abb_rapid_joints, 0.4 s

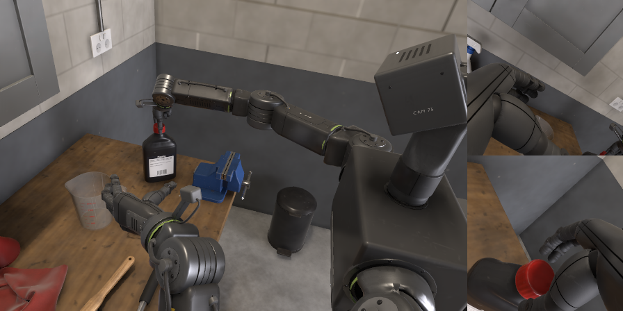R joints 86 38 -84 44 51 -76 69, 686 -452 225, -1 0 -100, 51 -86 0, 55, tips 12 5 105, 20 73 105, 5 72 105, -8 34 55, -18 33 47. L joints 44 43 -25 136 45 -59 112, 486 66 434, 24 -95 -19, -97 -24 -1, 81, tips 13 10 103, 18 -89 104, 3 -89 105, -11 -90 102, -24 -88 86. Torso joints 854. Camera 270 478 823, 13 -81 -57, -97 -23 11
T_ROB_R: MoveAbsJ [86.5,37.9,-83.7,43.9,50.8,-76.3,69.3], vmax, fine, tool0;
T_ROB_R: g_MoveTo 54.9;
T_ROB_R: Set_thumb [12.4,5.1,104.6];
T_ROB_R: Set_index [19.8,72.9,105.2];
T_ROB_R: Set_middle [4.7,72.2,104.9];
T_ROB_R: Set_ring [-8.5,33.8,54.5];
T_ROB_R: Set_little [-18.4,33.2,47.1];
T_ROB_L: MoveAbsJ [43.8,43.0,-25.4,136.2,44.8,-59.2,111.7], vmax, fine, tool0;
T_ROB_L: g_MoveTo 80.6;
T_ROB_L: Set_thumb [12.6,10.3,103.3];
T_ROB_L: Set_index [17.8,-89.0,104.3];
T_ROB_L: Set_middle [3.4,-89.5,105.3];
T_ROB_L: Set_ring [-10.6,-90.1,102.1];
T_ROB_L: Set_little [-23.6,-87.9,85.7];
Set_torso [854.3];

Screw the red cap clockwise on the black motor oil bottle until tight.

T_ROB_R: MoveAbsJ [82.6,48.8,-76.9,52.9,67.1,-58.6,24.5], vmax, fine, tool0;
T_ROB_R: g_MoveTo 54.3;
T_ROB_R: Set_thumb [12.4,5.9,104.5];
T_ROB_R: Set_index [19.9,72.7,105.2];
T_ROB_R: Set_middle [4.7,72.4,104.9];
T_ROB_R: Set_ring [-8.5,33.8,54.8];
T_ROB_R: Set_little [-17.4,33.2,48.4];
T_ROB_L: MoveAbsJ [43.8,43.0,-25.4,136.1,44.8,-59.1,111.6], vmax, fine, tool0;
